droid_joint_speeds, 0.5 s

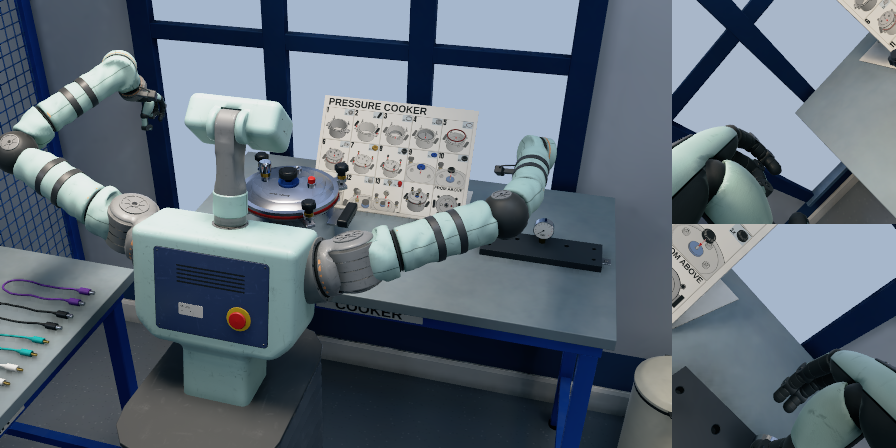R joints 91 86 -81 64 121 -60 14, 631 -516 984, 0 -1 -100, 100 -1 0, 36, tips 13 15 104, 17 63 105, 3 64 106. L joints 103 107 -62 110 126 -93 60, 475 377 1143, 0 -1 -100, -100 0 0, 25, tips 13 -14 91, 13 -65 92, 6 -37 63. Torso joints 182. Base. Camera -1067 -563 1924, 82 25 -52, 29 -96 -1

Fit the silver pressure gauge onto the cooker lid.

[-0.12, -0.27, 0.18, -0.75, 0.33, -0.18, -0.57, 0.56, 0.000, 0.000, 0.000, 0.000, 0.000, 0.000, 0.000, 0.000, 0.000, 0.00, 0.00, 0.00, 0.00, 0.00, 0.00, 0.00, 0.69, 0.000, 0.000, 0.000, 0.000, 0.000, 0.000, 0.000, 0.000, 0.000, 0.000, 0.000, 0.000, 0.000]
